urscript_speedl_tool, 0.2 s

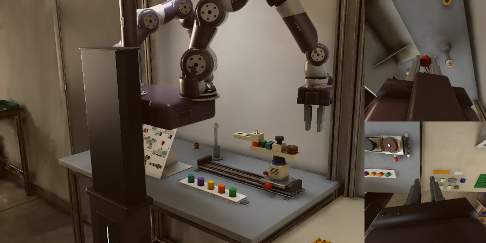R 395 341 1244, 0 100 0, 85 0 -53, 25. L 61 419 1777, -19 98 -2, 97 19 15, 27. Base. Camera 623, -1 24 97, 100 3 0

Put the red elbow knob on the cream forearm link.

speedl(in_tool([0.000, 0.000, 0.000, 0.00, 0.00, 0.00]), a=5) # right
rq_move(187) # right
speedl(in_tool([-0.219, 0.091, -0.076, -0.03, -0.16, -0.74]), a=5) # left
rq_move(208) # left
set_base([0.000, 0.000, 0.00])
